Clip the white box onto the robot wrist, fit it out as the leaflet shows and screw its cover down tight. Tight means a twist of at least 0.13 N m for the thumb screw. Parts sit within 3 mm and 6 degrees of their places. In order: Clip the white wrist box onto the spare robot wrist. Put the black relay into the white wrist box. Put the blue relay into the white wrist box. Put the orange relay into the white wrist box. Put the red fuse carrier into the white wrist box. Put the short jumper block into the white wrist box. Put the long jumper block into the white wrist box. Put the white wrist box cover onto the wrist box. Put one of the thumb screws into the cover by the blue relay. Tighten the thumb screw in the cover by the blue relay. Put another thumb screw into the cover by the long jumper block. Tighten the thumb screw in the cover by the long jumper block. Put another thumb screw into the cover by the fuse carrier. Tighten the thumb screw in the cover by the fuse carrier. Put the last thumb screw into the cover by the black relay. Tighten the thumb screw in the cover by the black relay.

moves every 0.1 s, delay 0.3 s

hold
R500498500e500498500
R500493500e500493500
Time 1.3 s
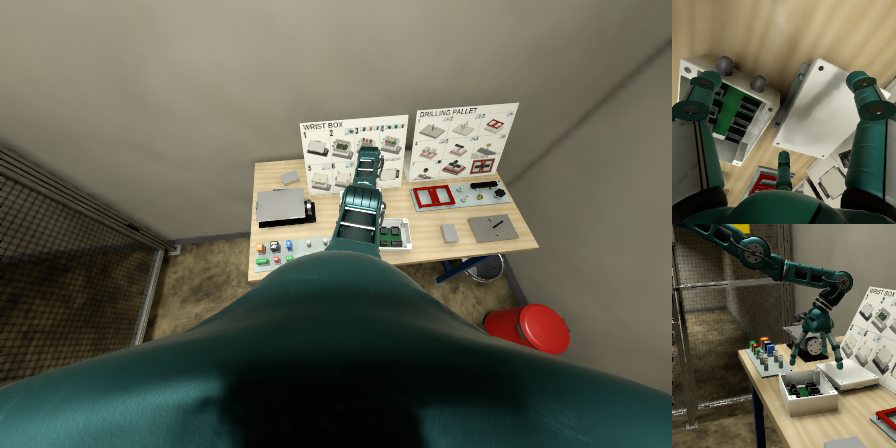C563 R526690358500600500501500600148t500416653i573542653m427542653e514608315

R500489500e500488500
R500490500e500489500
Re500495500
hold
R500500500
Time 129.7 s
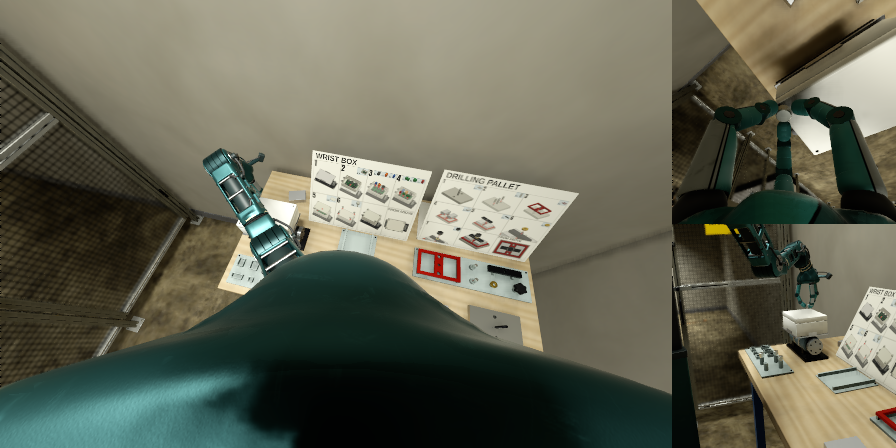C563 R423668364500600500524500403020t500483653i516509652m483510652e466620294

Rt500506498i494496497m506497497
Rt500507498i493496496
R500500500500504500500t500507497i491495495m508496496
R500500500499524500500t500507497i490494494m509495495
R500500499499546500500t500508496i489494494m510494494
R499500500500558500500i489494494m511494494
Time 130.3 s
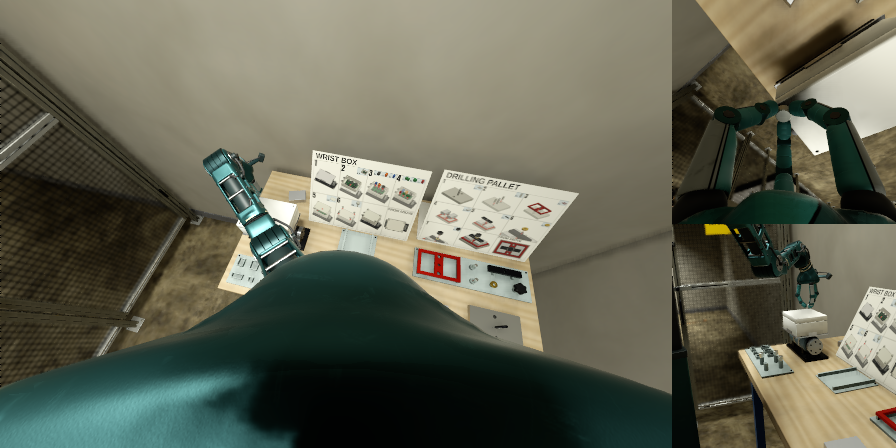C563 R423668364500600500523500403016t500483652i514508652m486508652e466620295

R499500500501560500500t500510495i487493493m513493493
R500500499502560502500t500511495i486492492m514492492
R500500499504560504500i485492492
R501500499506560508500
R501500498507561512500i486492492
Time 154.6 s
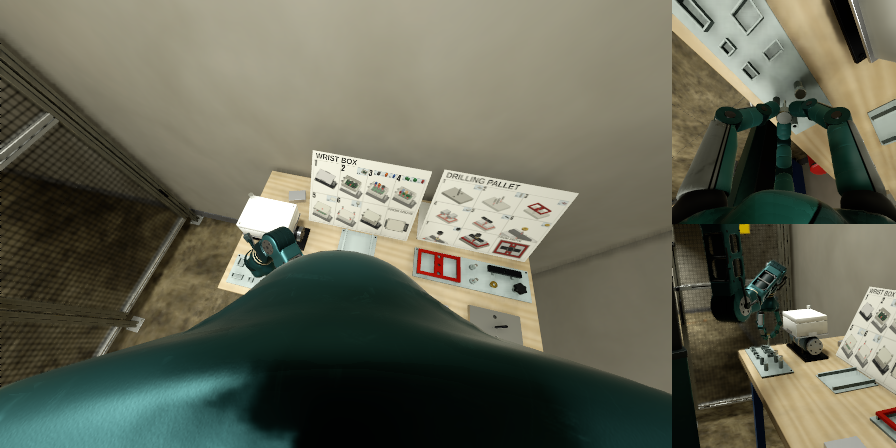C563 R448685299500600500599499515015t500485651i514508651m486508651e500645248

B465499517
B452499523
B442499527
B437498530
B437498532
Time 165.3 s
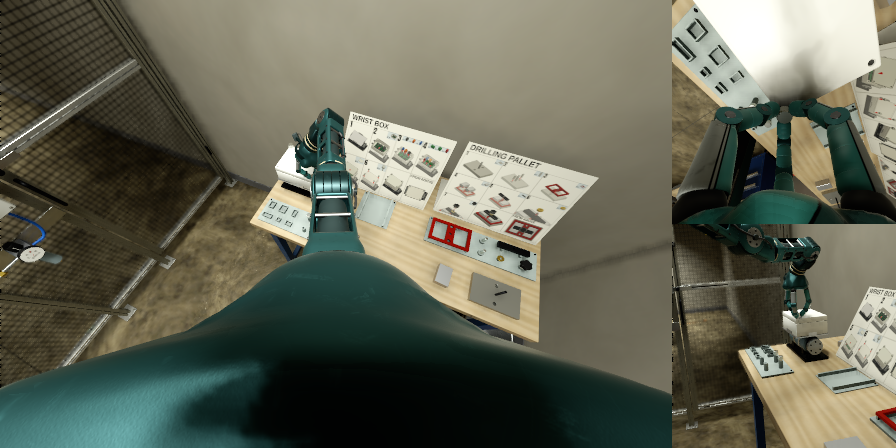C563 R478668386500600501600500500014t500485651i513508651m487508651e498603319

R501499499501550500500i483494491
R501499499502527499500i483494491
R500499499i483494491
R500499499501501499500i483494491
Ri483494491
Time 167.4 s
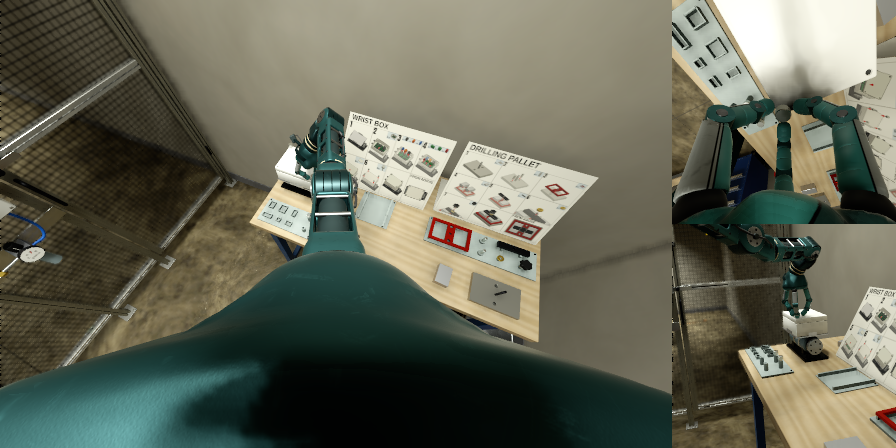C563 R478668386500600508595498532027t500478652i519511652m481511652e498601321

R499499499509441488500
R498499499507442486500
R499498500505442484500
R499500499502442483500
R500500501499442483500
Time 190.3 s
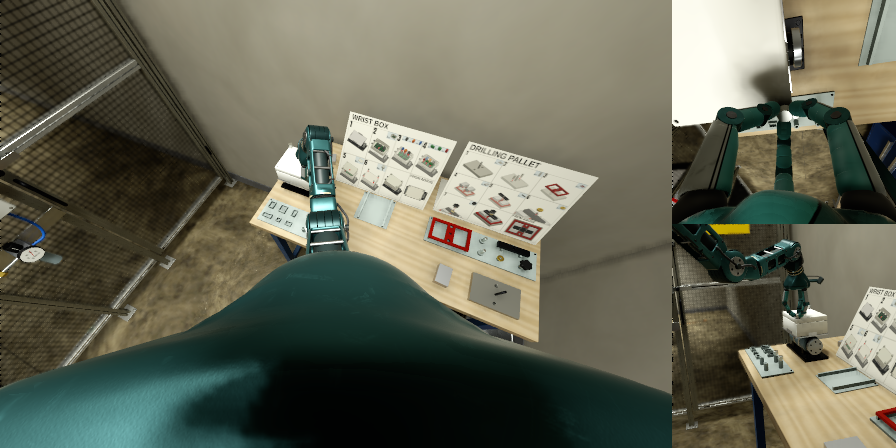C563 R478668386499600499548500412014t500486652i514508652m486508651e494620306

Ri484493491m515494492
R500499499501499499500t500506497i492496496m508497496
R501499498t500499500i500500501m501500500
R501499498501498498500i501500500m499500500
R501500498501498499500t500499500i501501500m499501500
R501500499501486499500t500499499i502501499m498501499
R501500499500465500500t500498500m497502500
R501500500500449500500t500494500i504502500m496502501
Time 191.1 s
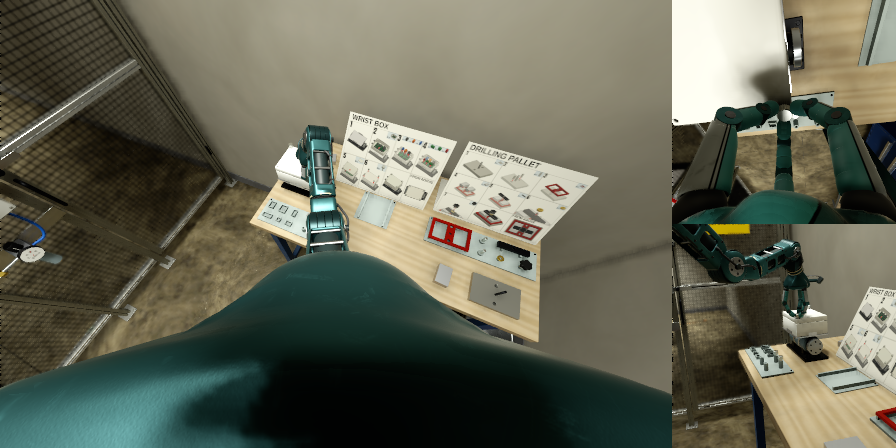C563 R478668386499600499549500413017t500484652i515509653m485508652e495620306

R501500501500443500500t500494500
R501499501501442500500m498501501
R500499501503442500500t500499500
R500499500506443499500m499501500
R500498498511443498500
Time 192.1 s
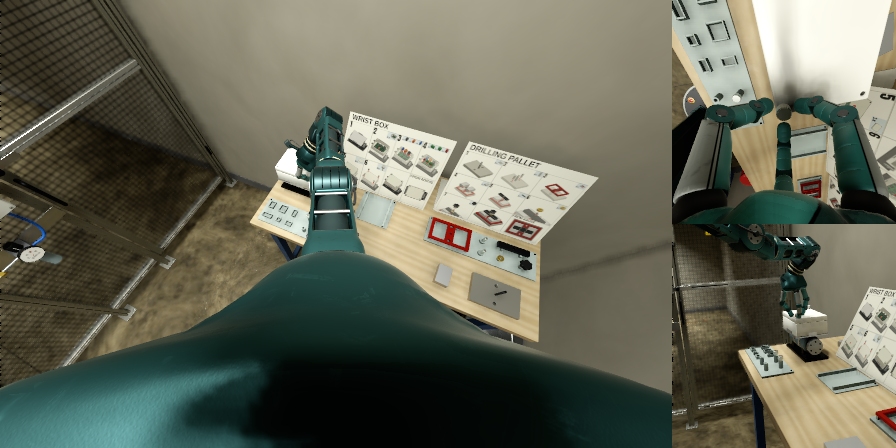C563 R479668386498599514583493556029t500477652i520511652m480511652e498599322

R499499499505444485500
R499499500503444484500
R500500500501445484500
R500500501499444485500
R499501501496444486500
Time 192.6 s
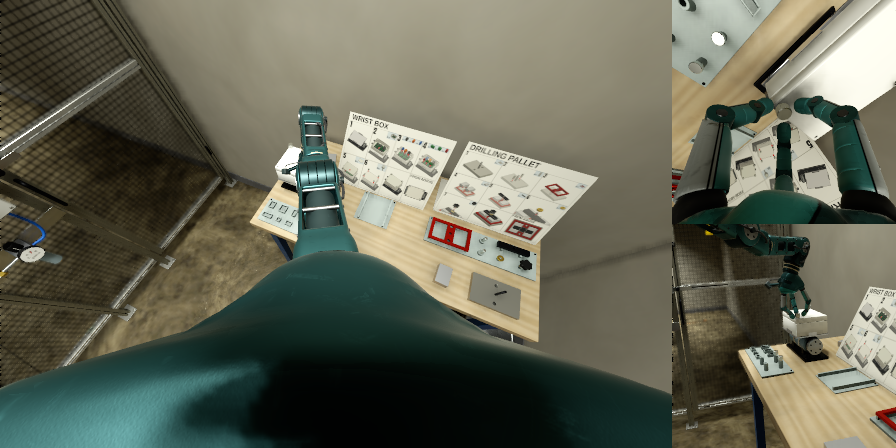C563 R478667386495596527495473596030t500477652i520511652m480511652e490596323

R499501502494444487500
R499501503492443488500
R500501502490443490500
R500501502488442492500
R500501501491455495500
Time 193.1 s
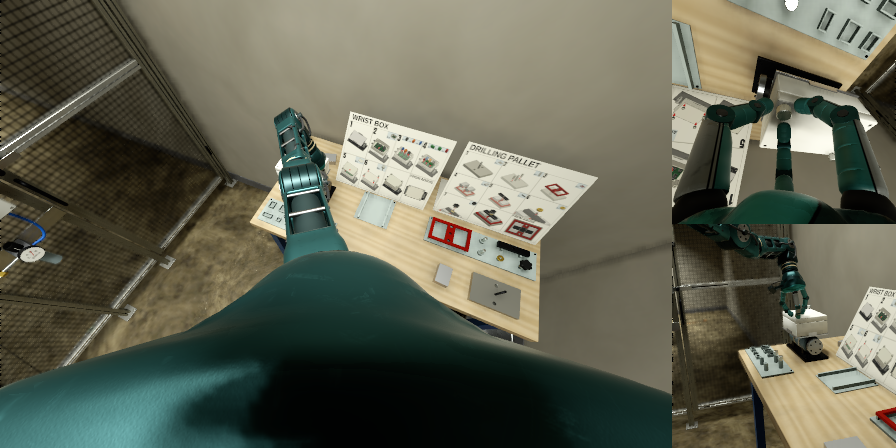C563 R478667386495598518412487546030t500477652i520511652m480511652e482597320

R500500501496477497500
R500501500499493499500
hold
R500500500
hold
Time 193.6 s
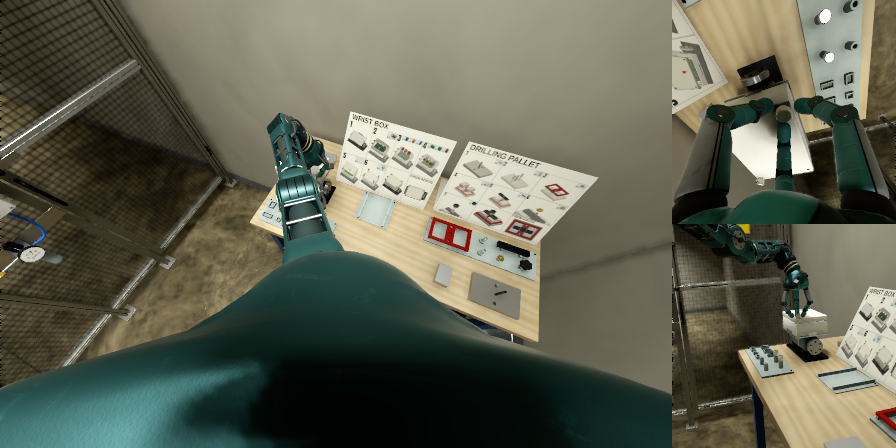C563 R478668386500600500405500468030t500477652i520511652m480511652e480602317

hold
Rt500505500i496498500m504498500
hold
Rt500505500i496498500m504498500
Rt500505500i496498500m504498500
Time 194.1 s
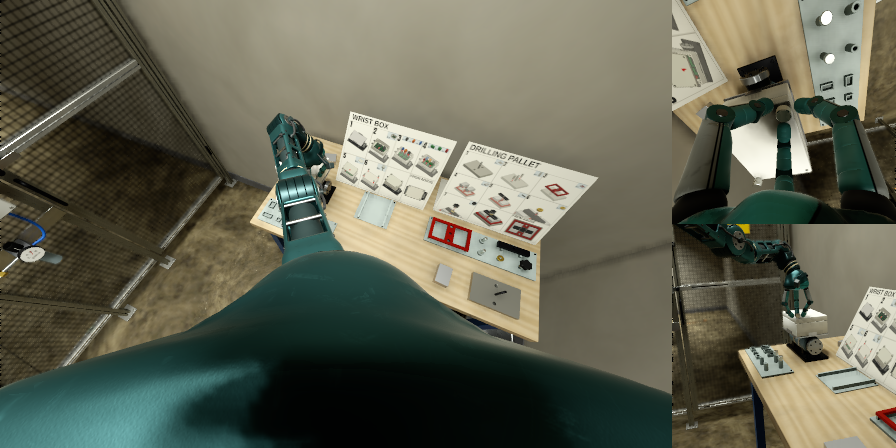C563 R478668386500600500406500467029t500477652i520511652m480511652e480602317

Rt500505500i496498500m504498500
Rt500505500i496498500m501500500
Rt500501500i499500500m501499500
Rt500507496i492495495m509495495
Rt500513493i485491491m518490490
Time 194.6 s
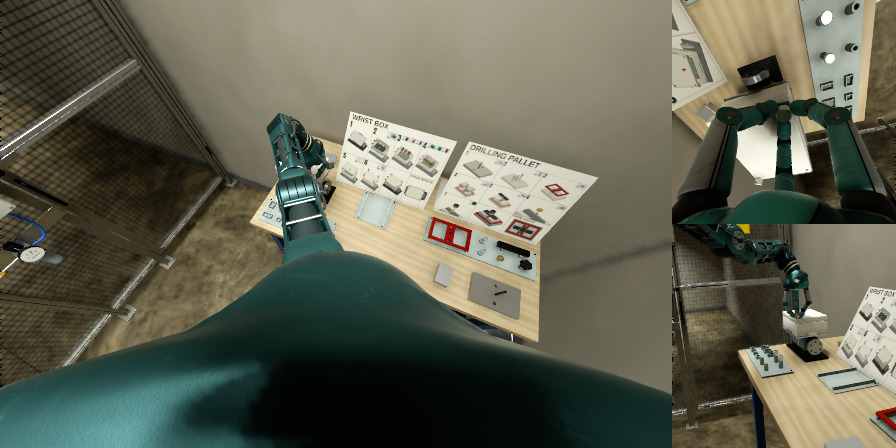C563 R478668386500600500406500467017t500484653i514508653m484509653e480602317

hold
R500500499503513502500m516491491
R500500499508534503500
R500500498511551506500
R500500498512557508500i485492492m516490491
R500500498510557510500t500514493i483491490m519489489
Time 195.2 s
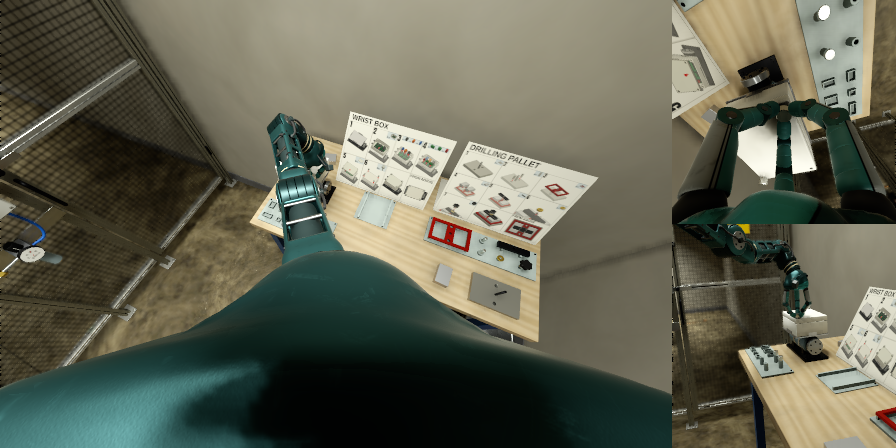C563 R478668386499600503402499479014t500485652i513507652m486508652e480602317

R500500499508557512500t500515492i481490489m521488487
R500499500506556514500t500516492i481489488m522487485
R500499500504556515500t500514493i482490489m521488487
R500499501501556516500t500515492i480489487m523487484
R501499501499556516500m523487485
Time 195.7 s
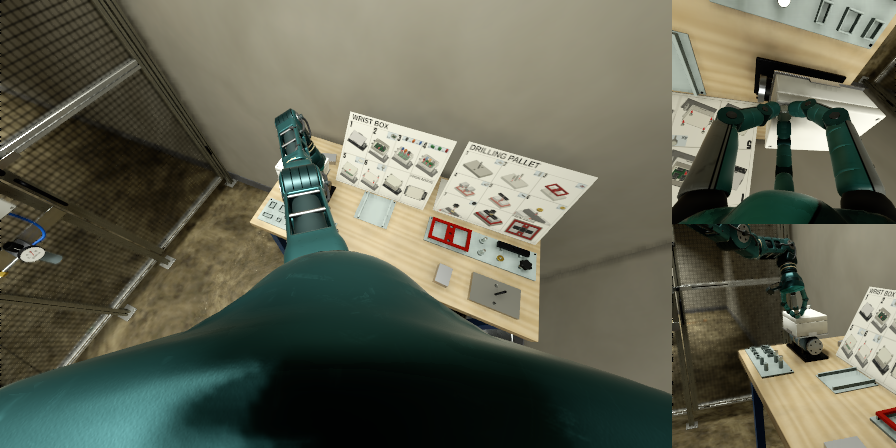C563 R478668386496597524430480569014t500486651i513507652m485509653e483597321

R501499502497556516500t500514493i479489487
R501499502495556515500i479489486
R501500502492556514500
R501500502490557512500i478488485m522488486
R501499502488557509500
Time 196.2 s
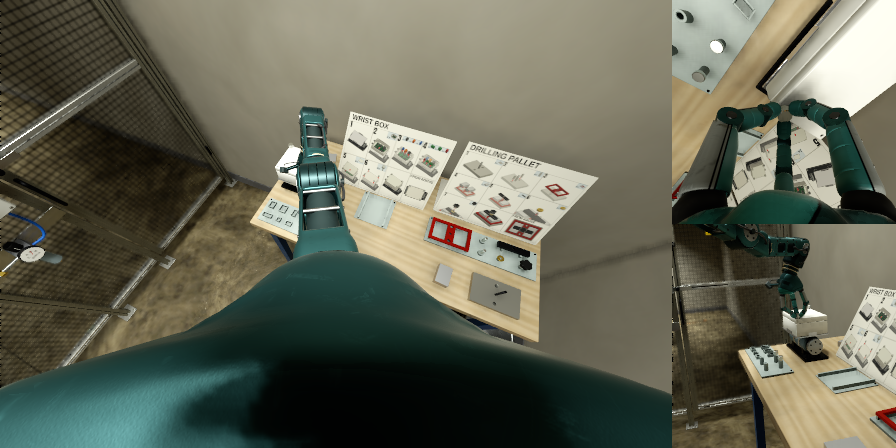C563 R478668385497597526525476594014t500487651i514508653m486508652e491597322

R501499502487558506500
R501500502488556504500i478488485m521489487
R501500501492554502500
R501500500496553501500i479489487m520489488
R501500499499555501500
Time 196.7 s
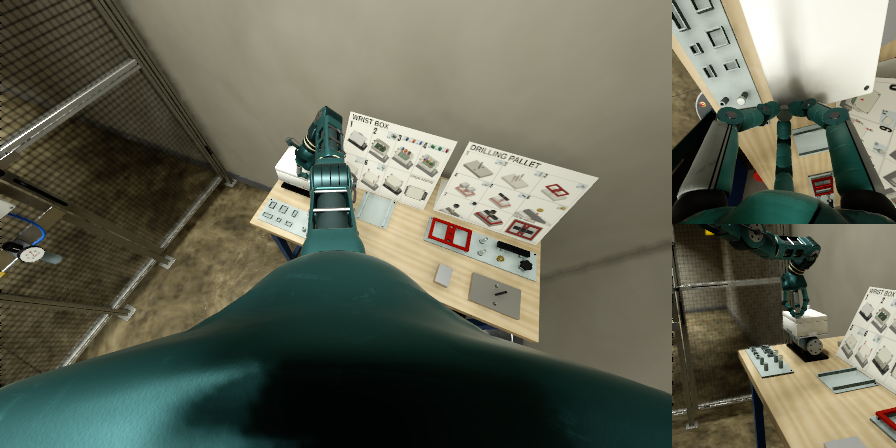C563 R478668386500600506596498529014t500486652i513508652m487508651e498598322

R501499499500554500500
R501499499501547500500
R500499499501538500500
R500499499502529500500
R500499499501522499500
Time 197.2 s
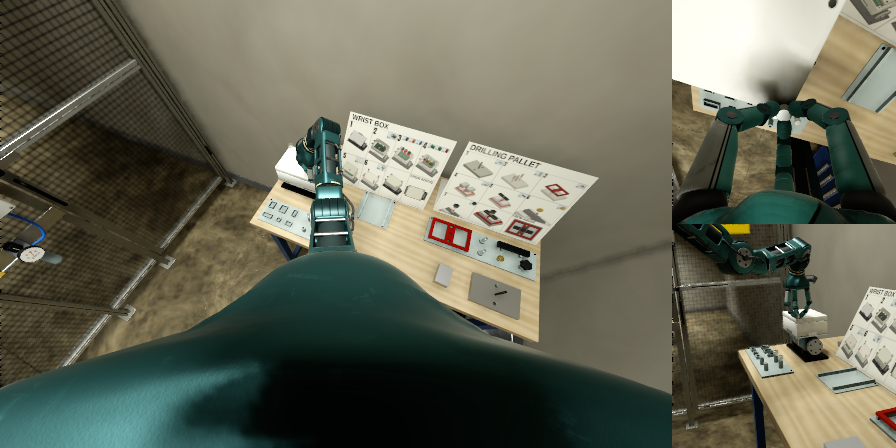C563 R478668386500600498580499440013t500485652i513508652m487507651e497614311

R500499499501516499500
R500499500501512499500
hold
hold
Rt500515492i481489488m518490490
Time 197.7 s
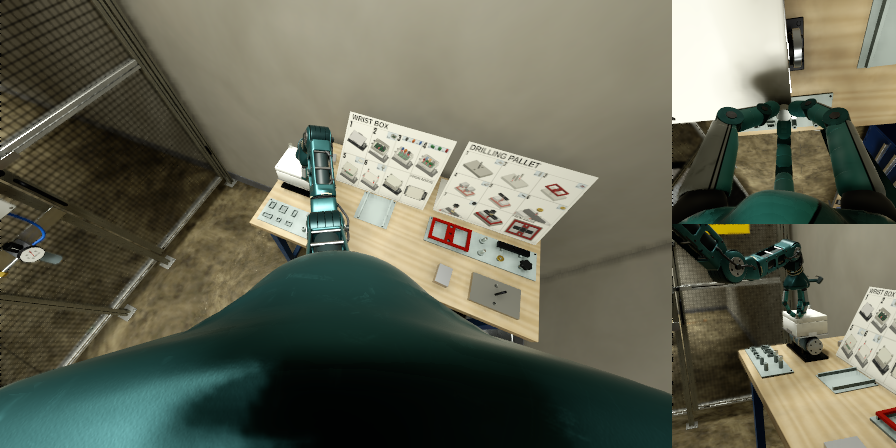C563 R478668386499600499549500413014t500485652i513508652m487507651e495620306

Rt500507497i491495495m508496496
R501500499500500500500t500499500i500500501m501500500
Ri501500500m499500500
Rt500498500i501501500m499501500
Rt500499499i501501499m498501499
Rt500497499i503502499m497502499
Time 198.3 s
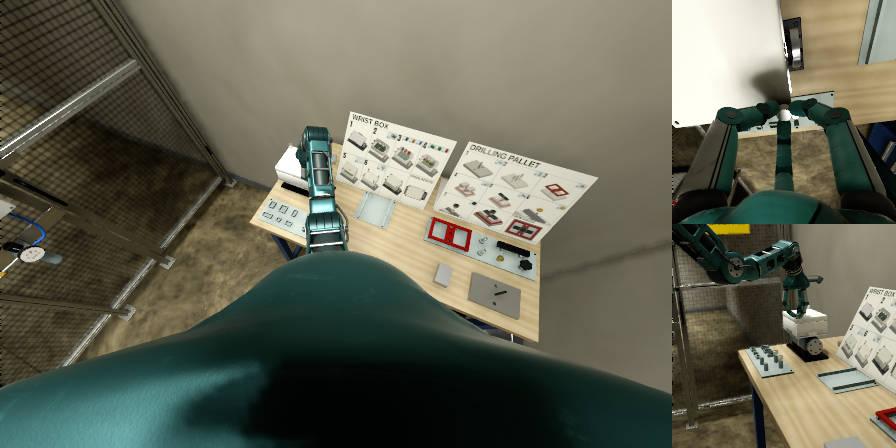C563 R478668386500600500547500412016t500484653i514508652m486508652e494621306

Rt500493499i505503499m494504500
R500499500t500494500i505503500m495503501
hold
R499495500i502501501m498501501
R500489500
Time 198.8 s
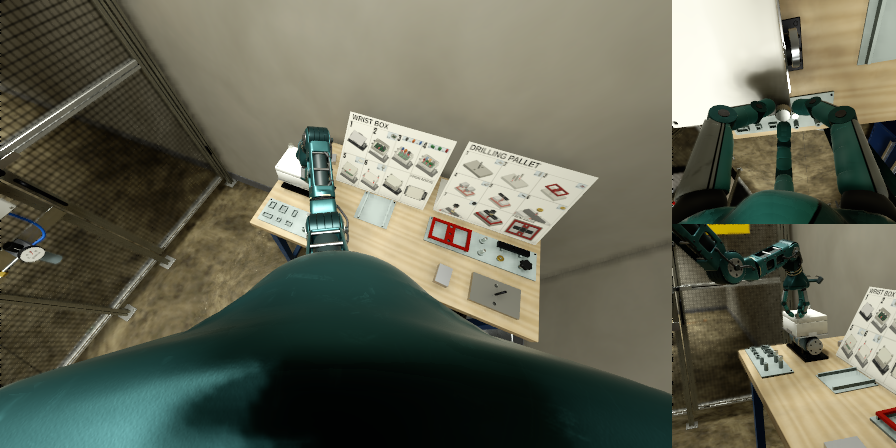C563 R478668386500600500547500412027t500477652i518511652m482511651e494621305

R500484501
R500484501
R500488500
R500494499
hold
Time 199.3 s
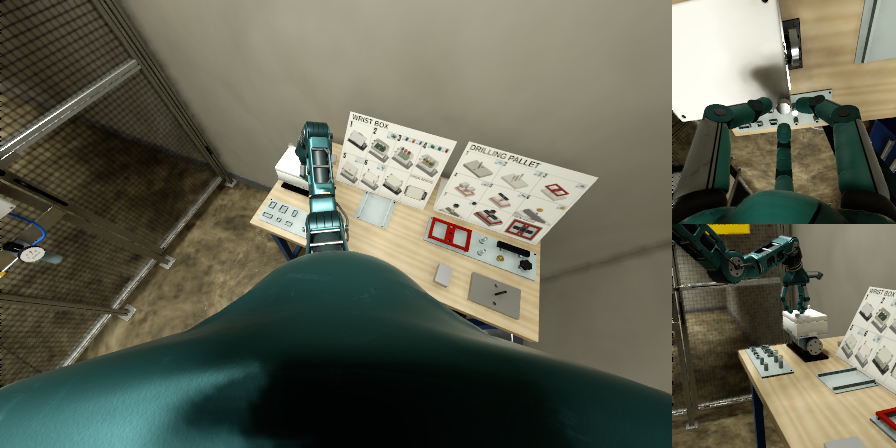C563 R478663386500600500547500412033t500475652i521512653m479512653e494620306

hold
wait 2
B501500500
B510500500
B525500500
B540500498
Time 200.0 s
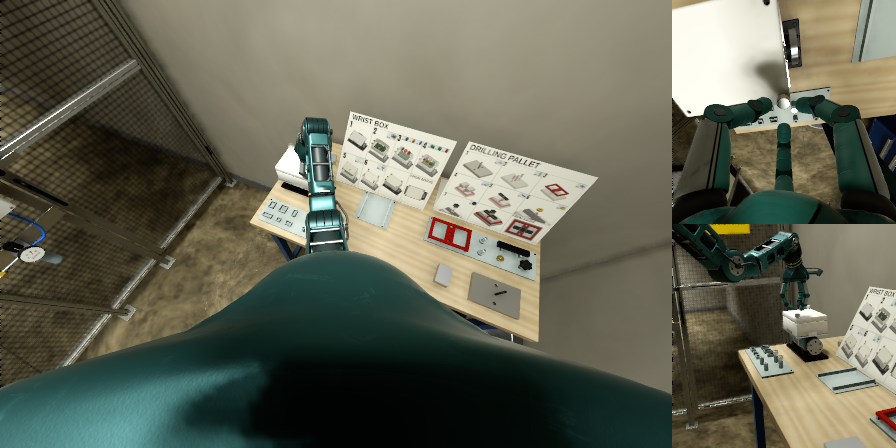C563 R478661386500600500547500412033t500475652i521512653m479512653e494619307

B548500497
B549500497
B540500498
B524500498
hold
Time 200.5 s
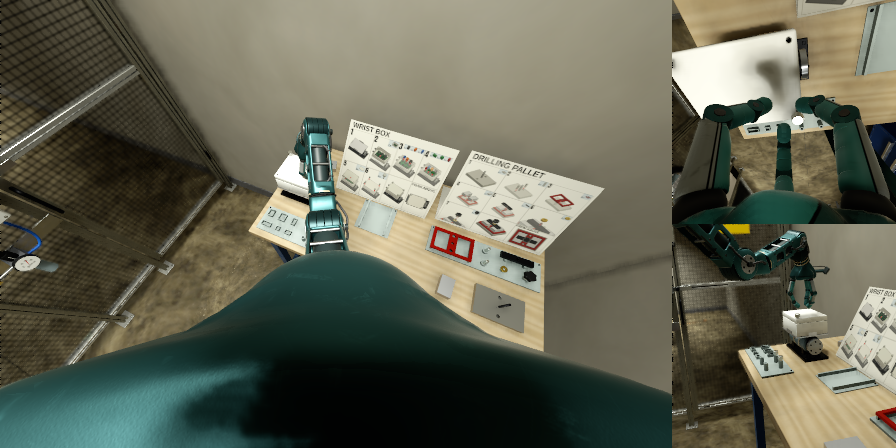C563 R478661386500600500547500412033t500475652i521512653m479512653e494620308

hold
hold
hold
hold
hold
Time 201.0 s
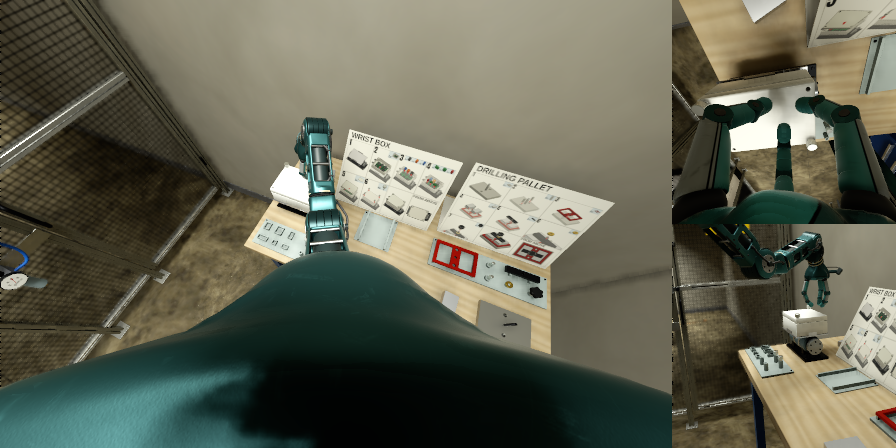C563 R478661386500600500547500412033t500475652i521512653m479512653e494619307

hold
hold
hold
hold
R501501491500498500500
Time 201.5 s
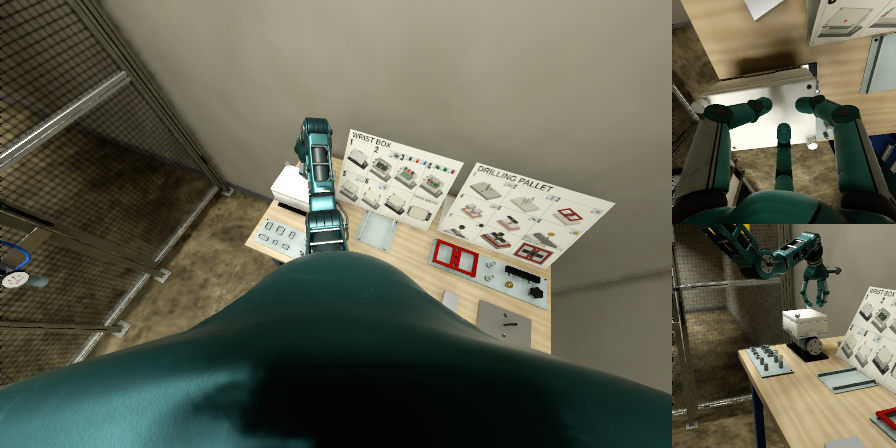C563 R478662385500600500547500412033t500475652i521512653m479512653e494619305

R503501481500496500500
R505501466500494500500
R507499455500492500500
R508500447499491500500t500501500
R508501447499491500500
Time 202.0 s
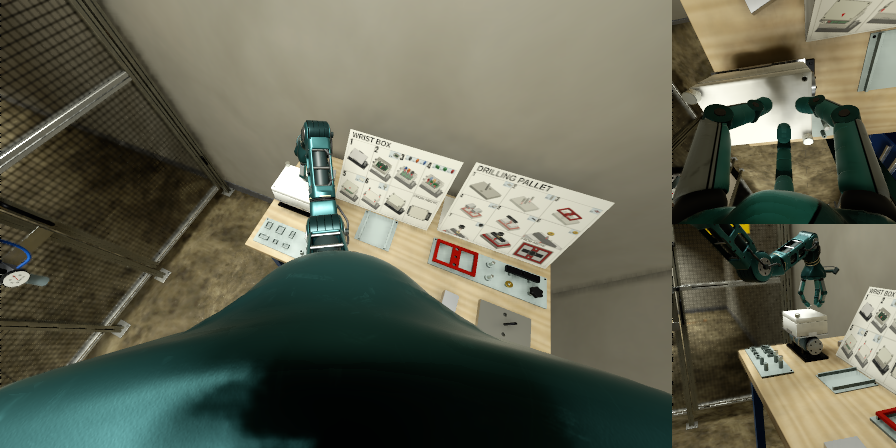C563 R479661382500600500549500413033t500475652i521512653m479512653e495623303

R508506448499490500500
R508513450499490500500
R507524454499490500500
R506533459499490500500
R505539463499490500500
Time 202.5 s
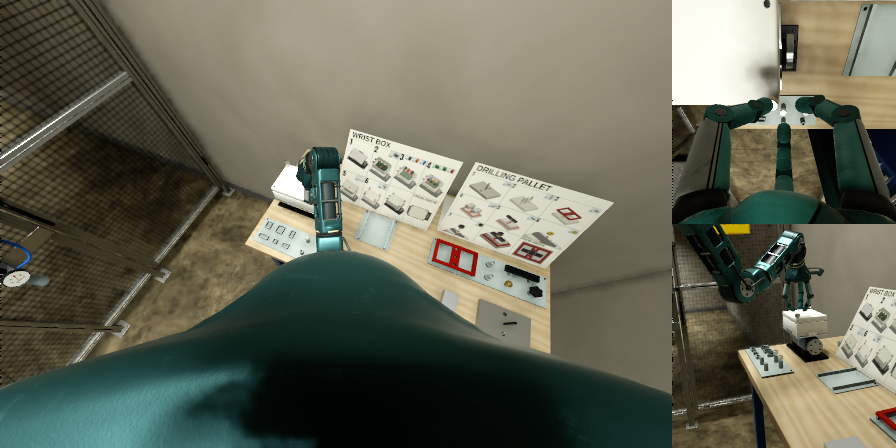C563 R483662357500600501562501421032t500476652i521512653m479512653e498636285

R505541467499490500500
R504542473499491500500
R503541479500492500500
R502534487500493500500
R501524494500495500500
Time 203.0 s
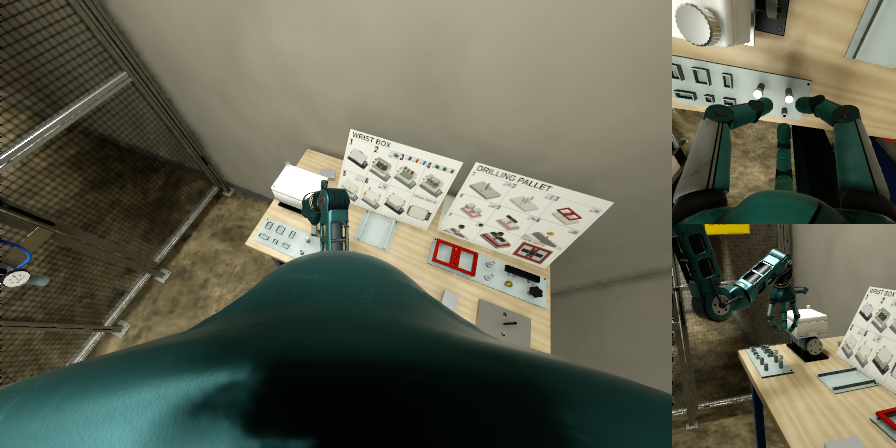C563 R486678336500600500575501434032t500476652i521512653m479512653e501644263

R501512499
hold
hold
hold
hold
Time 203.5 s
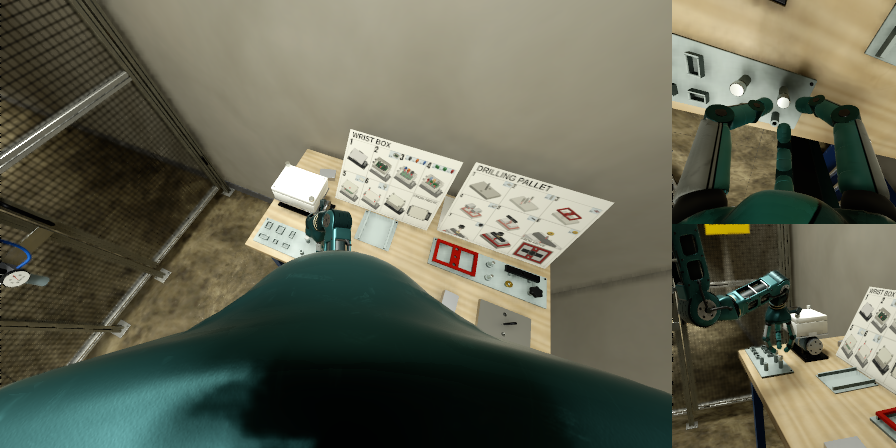C563 R487693330500600500581500442032t500476652i521512653m479512653e501645254

hold
hold
R499500501
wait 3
R499508500
R499516500
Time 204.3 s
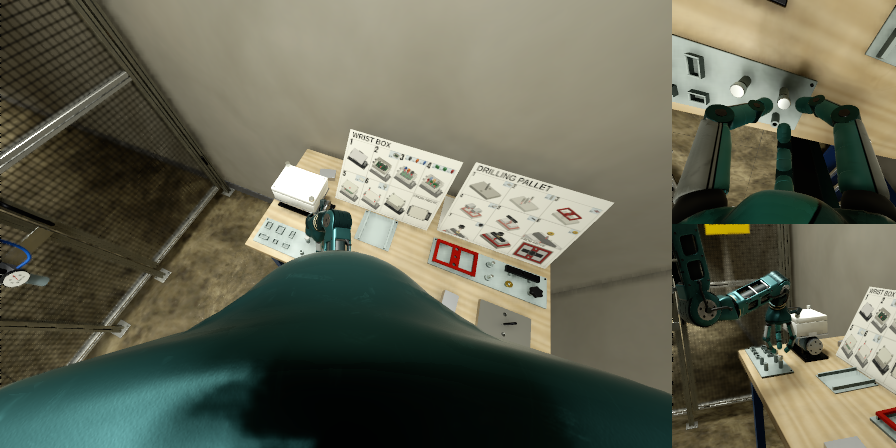C563 R487693330500600500581500442032t500476652i521512653m479512653e501645255

R499519500
R499517501
R499510501
hold
hold
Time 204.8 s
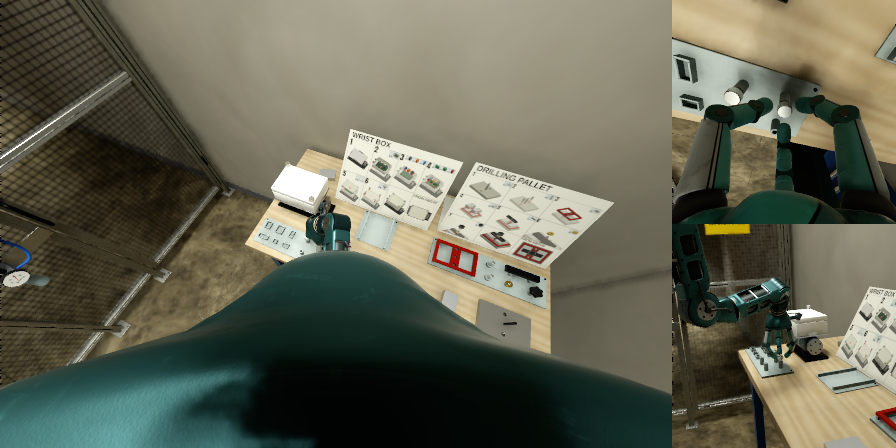C563 R486699331500600500581500442032t500476652i521512653m479512653e501645254

hold
Rt500505500i495497500m504497500
Rt500510500i491495500
Rt500504500i495497500m505497500
Rt500505500i495497500m505497500
Rm505497500
Rt500503499i495497498m504498498
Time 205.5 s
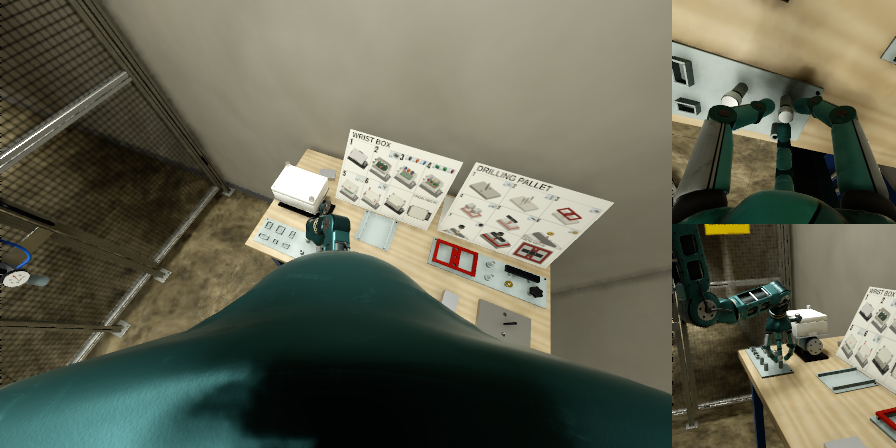C563 R486701331500600500581500442024t500481652i518510653m482511653e501645254

Rt500507496i489494494m509495494
Rt500512493i483490489m515491490
R500494500t500512494i483490489m516491490
R500481500t500510496i486492492m513492493
R500470500500499500500t500507497i489494494m510494495
